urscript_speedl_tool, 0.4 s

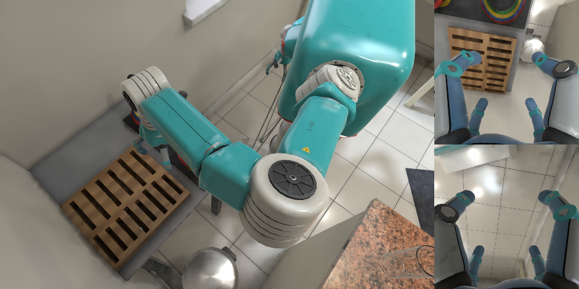R 334 1002 962, 0 100 0, -22 0 98, 109, tips 0 -61 123, 61 0 123, 0 62 124, -61 0 123. L -116 582 302, 0 100 1, 97 0 22, 90, tips 0 52 123, 52 0 123, 0 -52 123, -51 0 123. Base. Camera 1670, 2 88 47, 100 -2 0

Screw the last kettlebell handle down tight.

speedl(in_tool([0.000, 0.000, 0.000, 0.00, 0.00, 0.00]), a=5) # right
rq_move(34) # right
set_thumb([0.000, 0.000, 0.000]) # right
set_index([0.000, 0.000, 0.000]) # right
set_middle([0.000, 0.000, 0.000]) # right
set_ring([0.000, 0.000, 0.000]) # right
speedl(in_tool([-0.018, -0.016, -0.006, 0.01, -0.01, -0.03]), a=5) # left
rq_move(73) # left
set_thumb([0.000, 0.000, 0.000]) # left
set_index([0.000, 0.000, 0.000]) # left
set_middle([0.000, 0.000, 0.000]) # left
set_ring([0.000, 0.000, 0.000]) # left
set_base([0.000, 0.000, 0.000])
